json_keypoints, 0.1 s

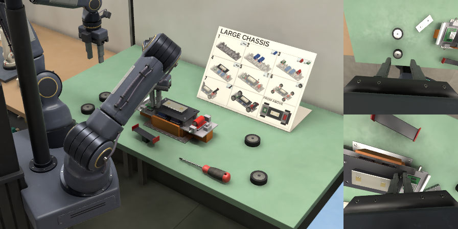R 441 104 89, 0 0 -100, -68 73 0, 11. L 310 330 218, 0 0 -100, 37 -93 0, 48. Base. Camera -327 -1349 1101, 42 73 -54, 86 -51 -1
{"right": {"points": [441.2, 103.5, 208.7, 451.7, 92.6, 88.6, 430.8, 115.1, 88.7]}, "left": {"points": [309.9, 330.4, 337.5, 322.1, 298.3, 217.6, 297.0, 361.8, 217.5]}, "base": [0.0, 0.0, 0.000]}

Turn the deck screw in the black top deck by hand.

{"right": {"points": [441.8, 103.9, 208.9, 448.5, 96.6, 88.9, 434.9, 111.3, 88.9]}, "left": {"points": [310.1, 330.5, 337.4, 322.2, 298.4, 217.5, 297.2, 362.0, 217.4]}, "base": [-0.1, -0.1, 0.000]}
